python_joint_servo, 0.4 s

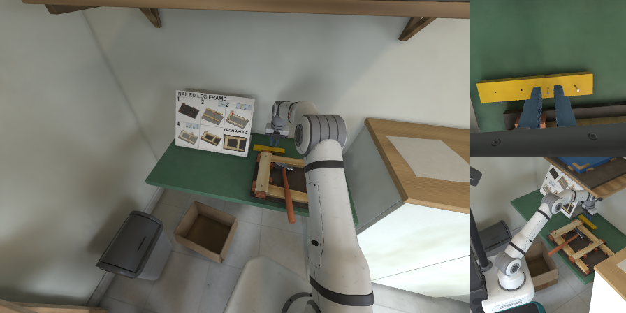R joints -28 56 62 -1 56 13, 695 337 876, 10 3 -99, 28 -96 0, 15. Torso joints 477. Base. Head 29 47. Camera -7 189 1508, 60 33 -73, 49 -87 0
arm.servo_j([-0.494, 0.976, 1.087, -0.025, 0.979, 0.222])
arm.gripper.move(0.015)
torso.move(0.477)
base.move(0.000, 0.000, 0.000)
head.move(0.507, 0.821)

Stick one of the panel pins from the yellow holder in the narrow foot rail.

arm.servo_j([-0.493, 0.992, 1.094, -0.025, 0.956, 0.222])
head.move(0.509, 0.821)
